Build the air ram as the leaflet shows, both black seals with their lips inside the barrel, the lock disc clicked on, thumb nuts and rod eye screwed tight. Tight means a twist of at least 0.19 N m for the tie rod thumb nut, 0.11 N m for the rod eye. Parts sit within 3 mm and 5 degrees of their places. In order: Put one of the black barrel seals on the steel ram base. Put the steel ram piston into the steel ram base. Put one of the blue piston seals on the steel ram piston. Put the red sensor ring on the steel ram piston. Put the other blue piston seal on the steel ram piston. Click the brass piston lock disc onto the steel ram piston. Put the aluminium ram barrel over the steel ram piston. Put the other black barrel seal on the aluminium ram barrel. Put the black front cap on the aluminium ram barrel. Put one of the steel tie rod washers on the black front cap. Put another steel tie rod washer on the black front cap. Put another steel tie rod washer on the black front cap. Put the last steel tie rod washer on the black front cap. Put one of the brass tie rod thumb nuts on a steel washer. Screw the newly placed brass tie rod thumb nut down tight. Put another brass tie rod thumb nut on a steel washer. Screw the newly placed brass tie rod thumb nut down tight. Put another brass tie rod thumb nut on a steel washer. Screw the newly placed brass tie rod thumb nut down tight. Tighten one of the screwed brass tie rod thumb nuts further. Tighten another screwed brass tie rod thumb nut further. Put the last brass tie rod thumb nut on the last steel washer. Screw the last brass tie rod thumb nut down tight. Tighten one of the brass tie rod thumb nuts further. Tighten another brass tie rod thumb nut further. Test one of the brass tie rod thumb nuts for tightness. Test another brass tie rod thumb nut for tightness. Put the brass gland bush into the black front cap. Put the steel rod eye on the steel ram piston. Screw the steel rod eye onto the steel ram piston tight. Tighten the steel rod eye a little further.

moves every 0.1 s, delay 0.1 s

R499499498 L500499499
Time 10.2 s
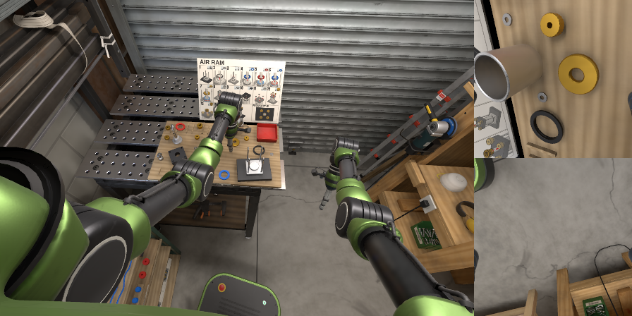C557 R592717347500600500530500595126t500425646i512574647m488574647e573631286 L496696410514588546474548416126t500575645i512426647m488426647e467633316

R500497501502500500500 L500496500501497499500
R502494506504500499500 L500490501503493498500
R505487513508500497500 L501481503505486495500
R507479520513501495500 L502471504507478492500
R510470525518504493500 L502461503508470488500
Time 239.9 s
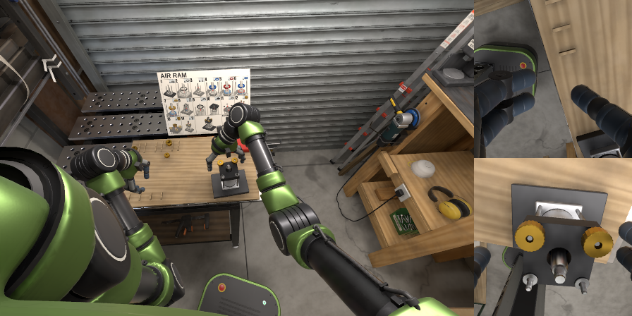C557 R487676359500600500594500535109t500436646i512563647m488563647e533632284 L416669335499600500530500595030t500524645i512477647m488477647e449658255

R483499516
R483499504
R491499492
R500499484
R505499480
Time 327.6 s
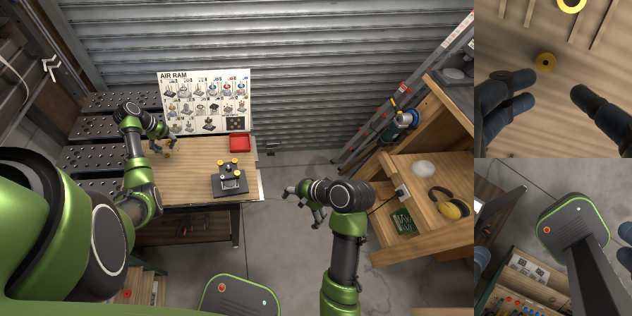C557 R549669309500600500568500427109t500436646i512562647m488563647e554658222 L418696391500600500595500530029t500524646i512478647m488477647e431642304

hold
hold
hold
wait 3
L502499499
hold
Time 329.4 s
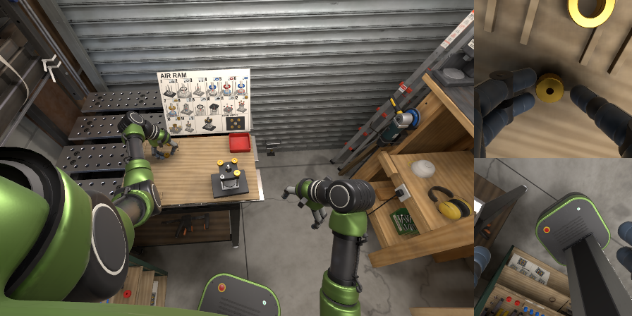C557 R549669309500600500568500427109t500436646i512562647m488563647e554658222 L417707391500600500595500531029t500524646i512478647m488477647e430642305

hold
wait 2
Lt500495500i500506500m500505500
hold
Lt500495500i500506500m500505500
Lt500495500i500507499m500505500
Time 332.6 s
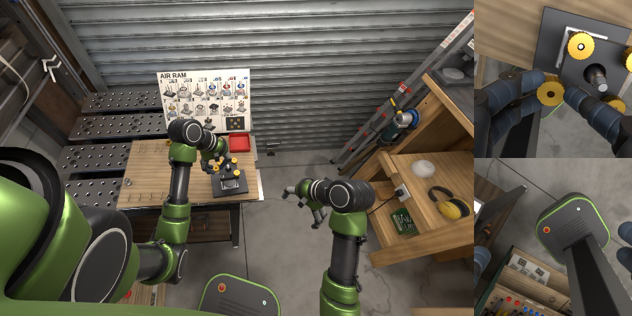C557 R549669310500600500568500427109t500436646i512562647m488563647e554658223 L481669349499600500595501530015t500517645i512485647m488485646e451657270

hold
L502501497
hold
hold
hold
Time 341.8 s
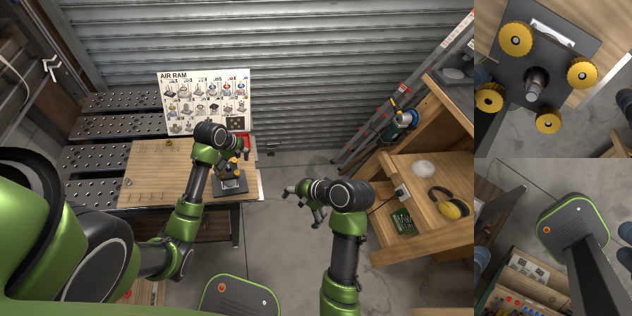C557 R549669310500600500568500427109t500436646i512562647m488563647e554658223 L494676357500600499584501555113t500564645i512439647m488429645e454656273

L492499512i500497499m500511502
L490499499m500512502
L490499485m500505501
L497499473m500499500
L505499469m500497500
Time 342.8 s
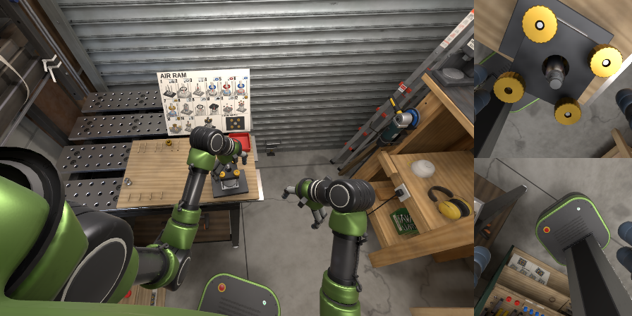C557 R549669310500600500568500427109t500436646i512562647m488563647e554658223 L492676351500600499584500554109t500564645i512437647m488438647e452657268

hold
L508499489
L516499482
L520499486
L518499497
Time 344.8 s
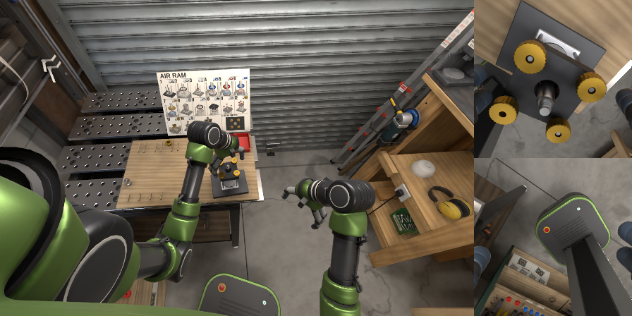C557 R549669309500600500568500427109t500436646i512562647m488563647e554658223 L490675355500600499584500554109t500564645i512437647m488439647e453656272

L522500471
L522500483
L518500497
L508499508
L498499513
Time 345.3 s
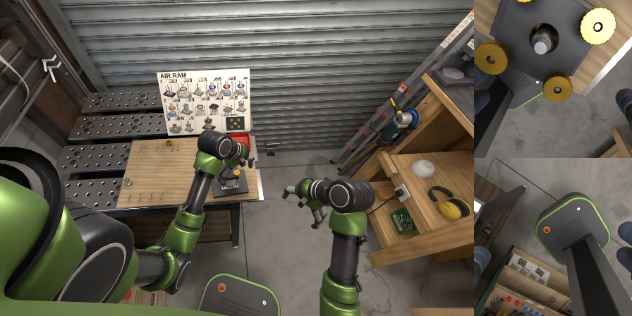C557 R549669310500600500568500427109t500436646i512562647m488563647e554658223 L498676348500600499584501554110t500564645i512437647m488437646e452657267

L492499515
L490499517
L489499518i500508502
L489499518i500510503
L490499518i500511503
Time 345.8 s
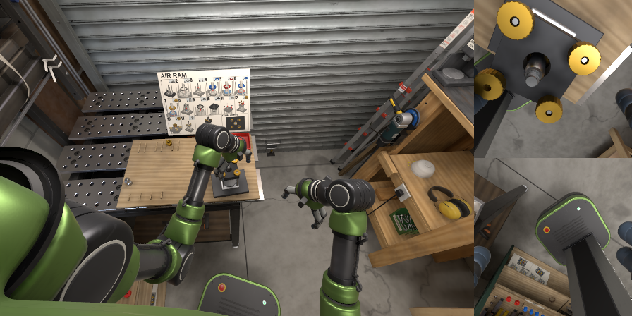C557 R549669310500600500568500427109t500436646i512562647m488563647e554658224 L496676354500600499584501555114t500564645i512433645m488434646e454656271

L492498520m500506502
L493498518i500500499m500510503
L492499512i500497499m500512503
L490499498m500511502
L489499484m500503501
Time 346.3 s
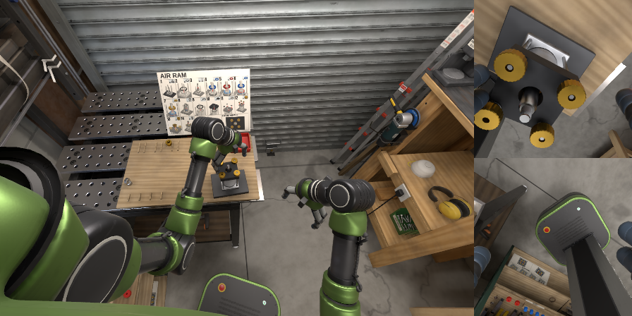C557 R549669309500600500568500427109t500436646i512562647m488563647e554658223 L491676360500600499584501554108t500564645i512438647m488440647e454655275

L497499473m500498500
L507499468
L517499468
L522500472
L522500484
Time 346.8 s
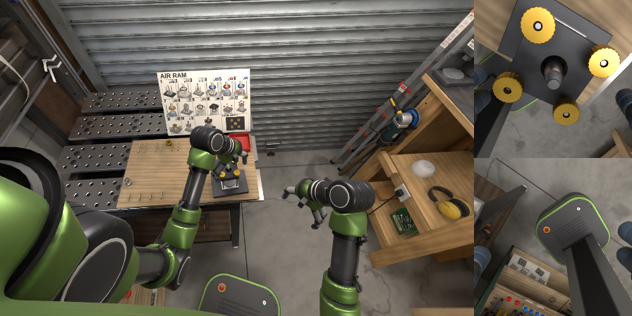C557 R549669310500600500568500427109t500436646i512562647m488563647e554658223 L493675350500600500584500554109t500564645i512438647m488438647e453657268

L518500497m500499500
L508499507
L498499512
L492499515
L490499517i500505501
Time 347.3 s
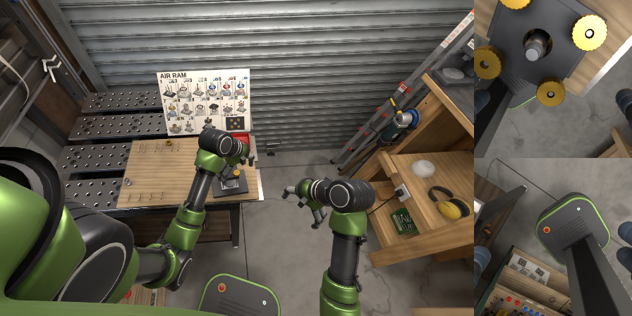C557 R549669310500600500568500427109t500436646i512562647m488563647e554658223 L498676350500600499584501555112t500564645i512432645m488437647e453657268

L489499518i500508502
L489499518i500510503
L490499518i500511503m500501500
L492498519i500505501m500506501
L493498517i500499500m500510502
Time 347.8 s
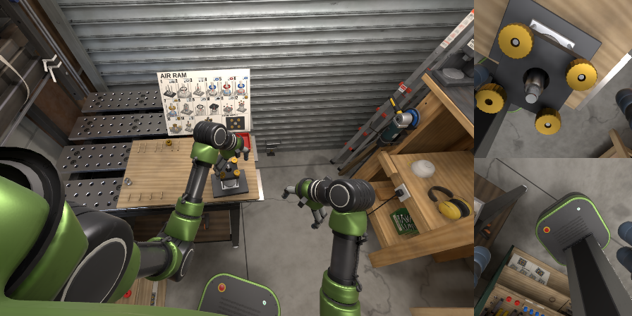C557 R549669310500600500568500427109t500436646i512562647m488563647e554658223 L494676357500600499584501555113t500564645i512440647m488429645e454656273

L492499512m500512502
L490499499m500511502
L490499485m500503501
L497499473m500498500
L505499469m500497500
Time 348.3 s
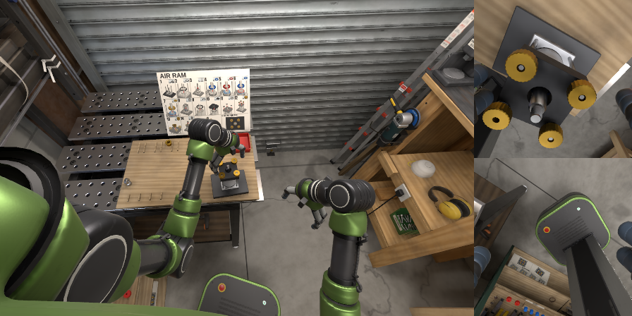C557 R549669309500600500568500427109t500436646i512562647m488563647e554658222 L490676356500600499584500554108t500564645i512438647m488440647e453656272

L508499477
hold
Lm500499500
hold
L500500499
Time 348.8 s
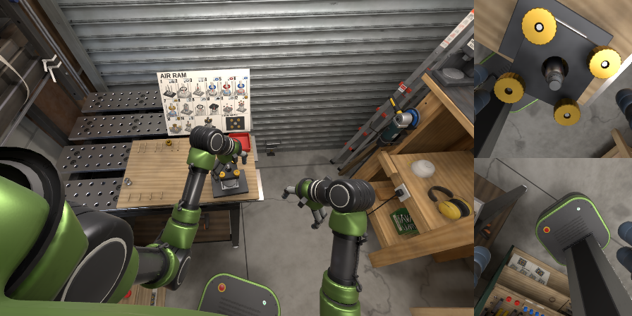C557 R549669310500600500568500427109t500436646i512562647m488563647e554658223 L492675351500600500584500554109t500564645i512438647m488437647e452657268

hold
hold
hold
L500499498
hold
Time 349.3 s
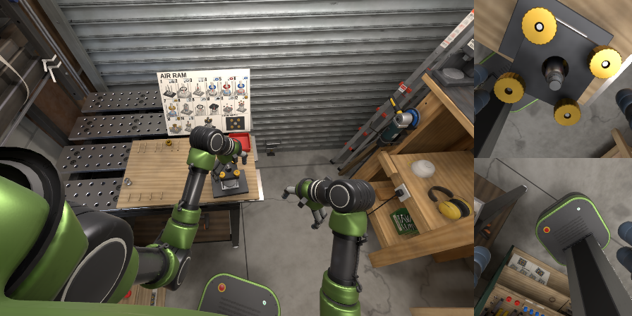C557 R549669310500600500568500427109t500436646i512562647m488563647e554658223 L492675351500600499584500554109t500564645i512438647m488437647e452657268

hold
L508499489
L516499481
L520499484
L517499496
L508500507
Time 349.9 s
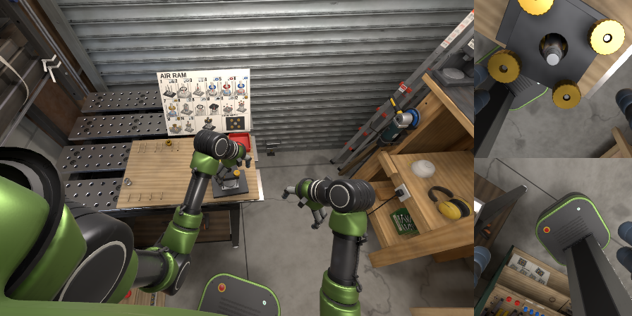C557 R549669309500600500568500427109t500436646i512562647m488563647e554658223 L496675347500600499584501554109t500564645i512438647m488437647e452657266

L498500513
L492500515
L490499517i500502500
L490499517i500506501
L489499517i500508502
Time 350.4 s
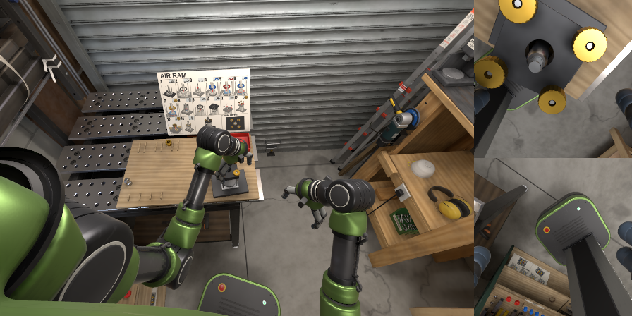C557 R549669310500600500568500427109t500436646i512562647m488563647e554658223 L496676352500600499584501555113t500564645i512431645m488437647e453657270

L491499517i500509502
L492499519i500505501
L493498517i500501500m500508502
L492499512i500498500m500510502
L490499499m500511502
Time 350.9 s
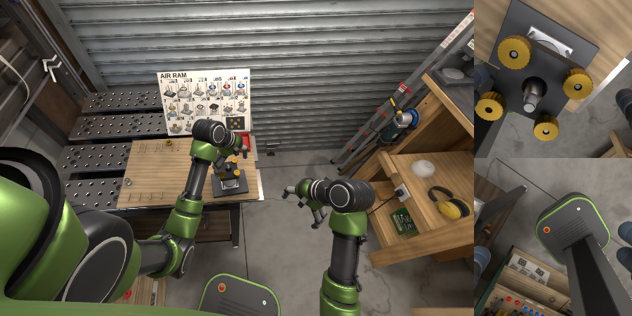C557 R549669310500600500568500427109t500436646i512562647m488563647e554658223 L493676359500600499584501554112t500564645i512439647m488431645e454656275

L490499485m500505501
L497499473m500499500
L507499468
L517499468
L522499472m500498500
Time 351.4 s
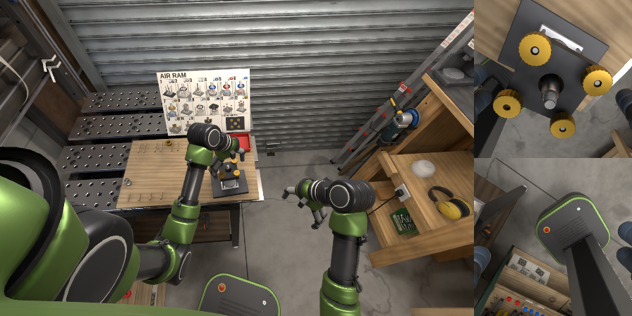C557 R549669309500600500568500427109t500436646i512562647m488563647e554658223 L491675353500600499584500554109t500564645i512437647m488439647e453657269

L522500483
L518500497
L508500507
L498499512
L492499514
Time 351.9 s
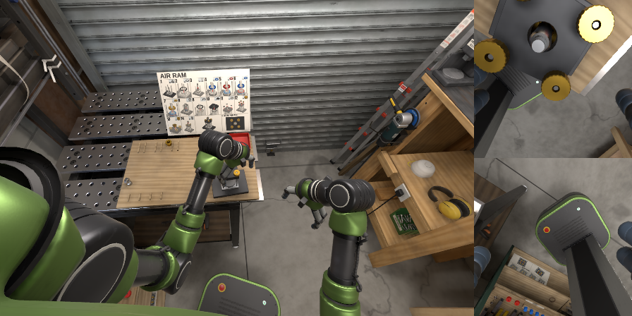C557 R549669310500600500568500427109t500436646i512562647m488563647e554658223 L498676348500600499584501554110t500564645i512436647m488437647e453657268

L490499517
L489499518i500506501
L489499518i500508502
L490499518i500509502
L492499519m500505501
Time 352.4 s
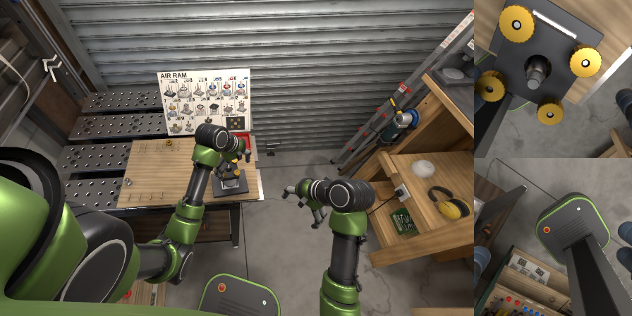C557 R549669310500600500568500427109t500436646i512562647m488563647e554658224 L495676354500600499584501555113t500564645i512435646m488433646e454656272

L492498517i500501500m500508502
L492498512i500498500m500511502
L490499498m500511502
L490499485m500504500
L497499473m500499500
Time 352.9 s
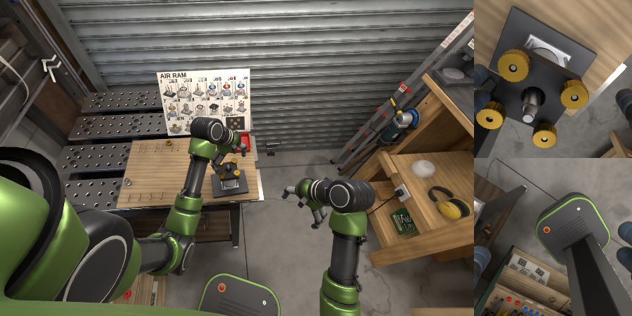C557 R549669309500600500568500427109t500436646i512562647m488563647e554658223 L491675360500600499584501554108t500564645i512438647m488439647e454656275

L507499468m500497500
L517499468m500497500
L522500472
L522500484
L518500497
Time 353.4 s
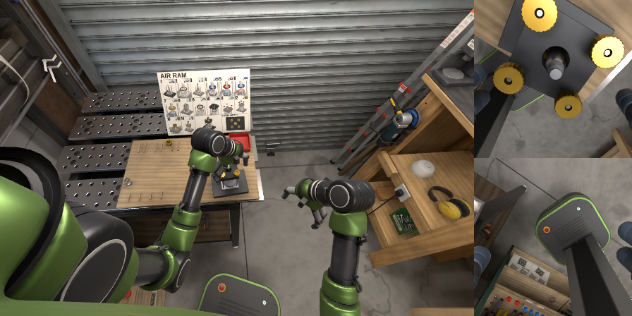C557 R549669310500600500568500427109t500436646i512562647m488563647e554658223 L494675348500600500584500554110t500564645i512437647m488437647e452657267

L508500507
L498499512
L492499514
L490499517i500503500
L489499517i500507501
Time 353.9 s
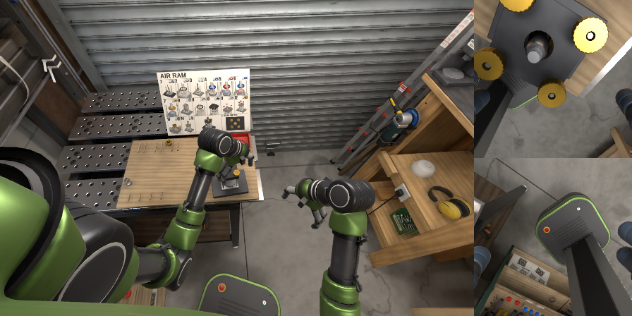C557 R549669310500600500568500427109t500436646i512562647m488563647e554658223 L497676350500600499584501555112t500564645i512432646m488437647e453657269

L489499517i500509502
L490499518i500509502
L492499519i500506501
L492498517i500501500m500508502
L492498512i500498500m500510502
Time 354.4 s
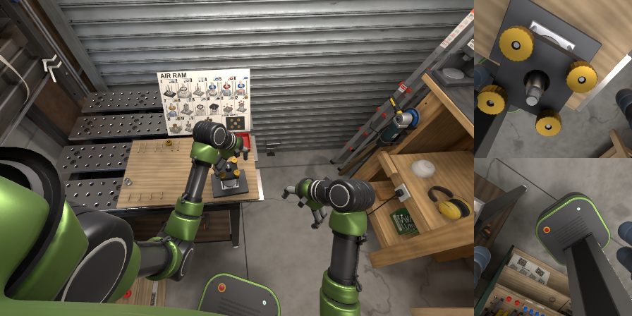C557 R549669310500600500568500427109t500436646i512562647m488563647e554658223 L493676357500600499584501555112t500564645i512439647m488430645e454656274

L490499499m500510502
L490499485m500504501
L497499473m500499500
L506499469
L508499477
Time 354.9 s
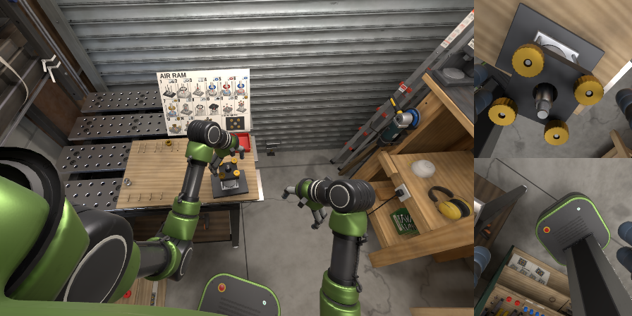C557 R549669309500600500568500427109t500436646i512562647m488563647e554658222 L490675356500600499584500554108t500564645i512438647m488439647e453656271

hold
Lm500499500
hold
hold
hold
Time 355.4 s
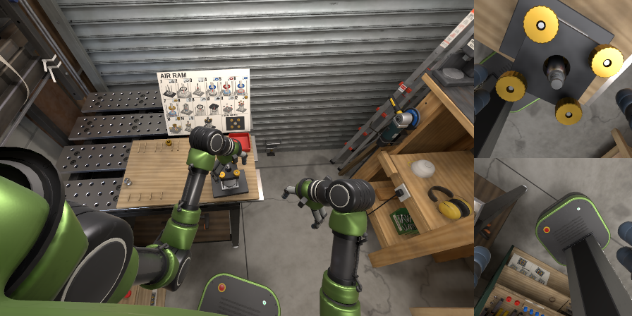C557 R549669310500600500568500427109t500436646i512562647m488563647e554658223 L492675351500600499584501554109t500564645i512438647m488437647e452657268

L509499489
L517499482
L521499486
L518500497
L508500507
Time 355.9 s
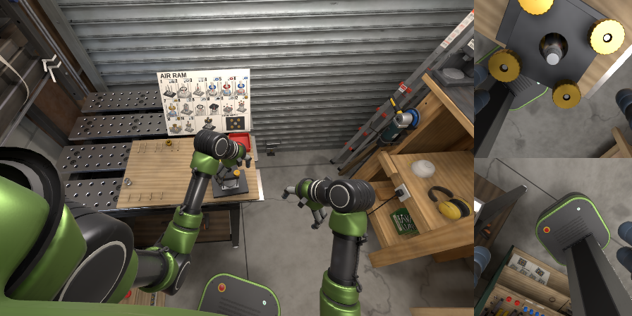C557 R549669310500600500568500427109t500436646i512562647m488563647e554658223 L496675347500600499584501554109t500564645i512438647m488437647e452657266

L498500513
L492499515
L490499517
L489499517i500507501
L489499517i500509502
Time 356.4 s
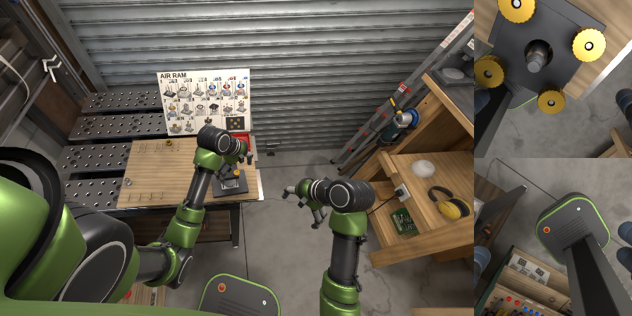C557 R549669310500600500568500427109t500436646i512562647m488563647e554658224 L496676352500600499584501555113t500564645i512430645m488437647e454657271

L491499518i500510502
L492498519i500506501
L492498518i500500501m500509502
L492499512i500498500m500511502
L490499499i500497500m500511502
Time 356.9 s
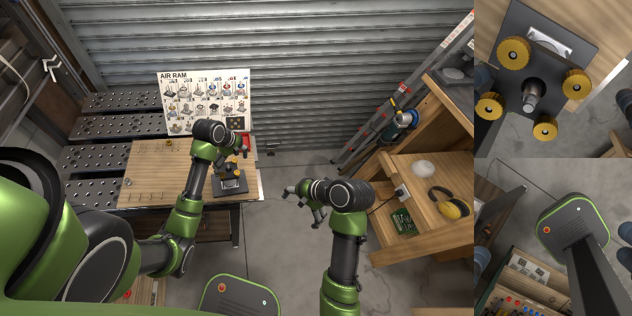C557 R549669310500600500568500427109t500436646i512562647m488563647e554658223 L493676359500600499584501554112t500564645i512440647m488431645e454656275

L490499485m500503501
L497499473m500499500
L507499467m500497500
L517499467
L522499472
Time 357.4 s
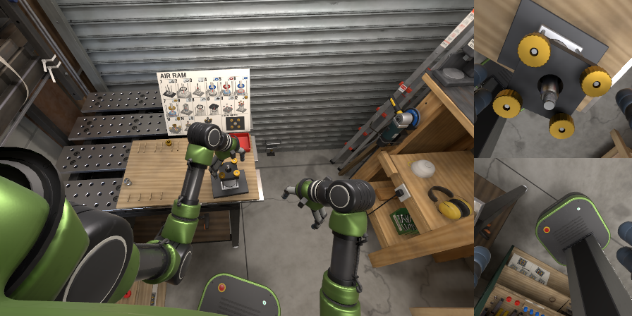C557 R549669309500600500568500427109t500436646i512562647m488563647e554658223 L491675353500600500584500554109t500564645i512437647m488439647e453657270

L522500484
L518500497
L508500507
L498499512
L492499515
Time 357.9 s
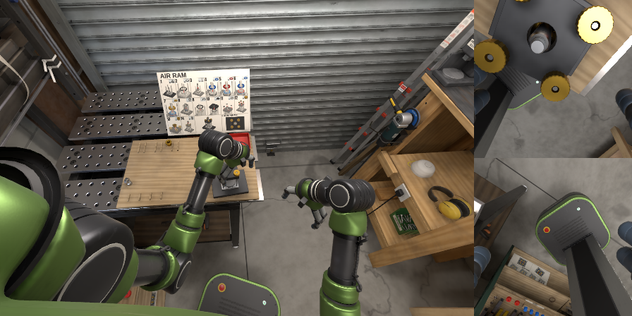C557 R549669310500600500568500427109t500436646i512562647m488563647e554658223 L499676348500600499584501554110t500564645i512436647m488437647e453657267

L490499517i500504500
L489499518i500507501
L489499517i500510502
L490499518i500510502
L492498519m500505501
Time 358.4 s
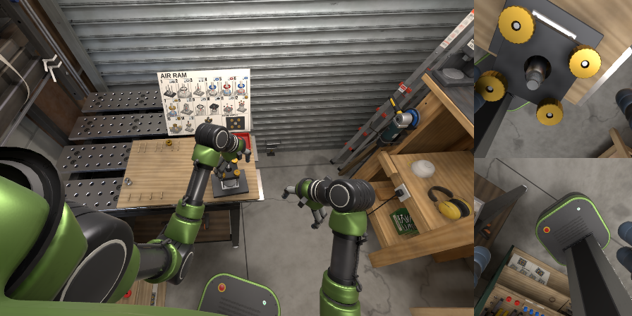C557 R549669310500600500568500427109t500436646i512562647m488563647e554658223 L495676355500600499584501555113t500564645i512437646m488431645e454656273

L493498518i500499500m500509502
L492499512m500511502
L490499498m500511502
L489499484m500504501
L497499473i500499500m500499500
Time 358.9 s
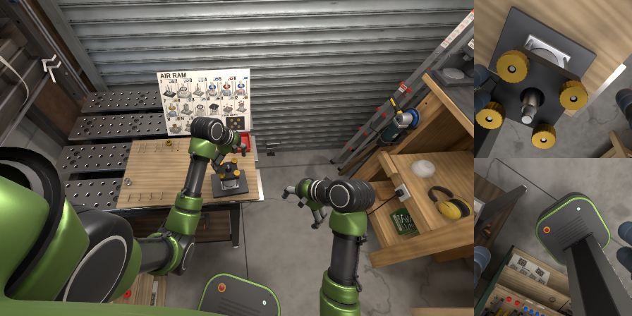C557 R549669309500600500568500427109t500436646i512562647m488563647e554658223 L491676360500600499584501554108t500564645i512438647m488439647e454656275

L507499468m500497500
L517499468
L522499472
L522500484
L518500497
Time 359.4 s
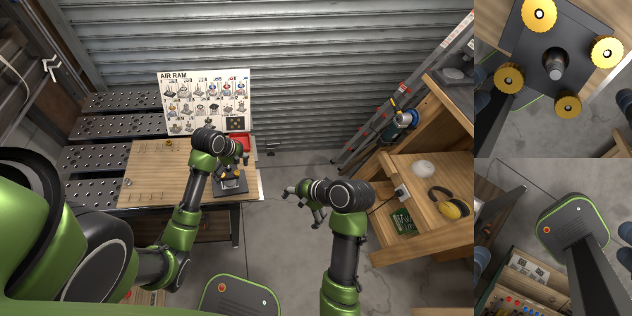C557 R549669310500600500568500427109t500436646i512562647m488563647e554658223 L494675349500600500584500554109t500564645i512437647m488438647e452657267

L507500507
L497500512
L491499514
L490499517
L490499517i500507501
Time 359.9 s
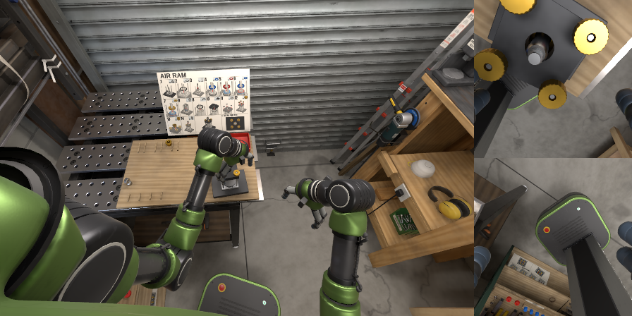C557 R549669310500600500568500427109t500436646i512562647m488563647e554658223 L497676350500600499584501555112t500564645i512432645m488438647e453657269

L490499517i500508502
L491499518i500509502
L492498519
L492498518i500501500m500508502
L491498512i500498500m500511502
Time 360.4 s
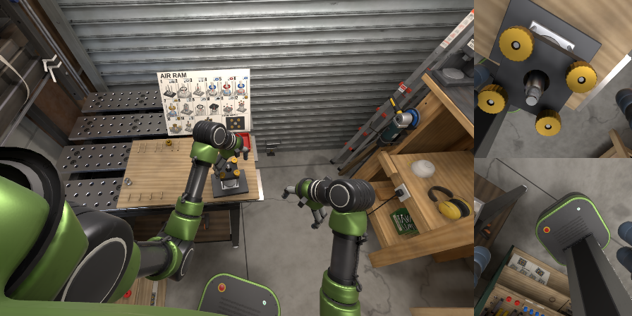C557 R549669310500600500568500427109t500436646i512562647m488563647e554658224 L493676358500600499584501555112t500564645i512440647m488429645e454656274

L489498499m500510502
L489495487i500498500m500503501
L493490480m500499500
L498484480m500498500
L503481485
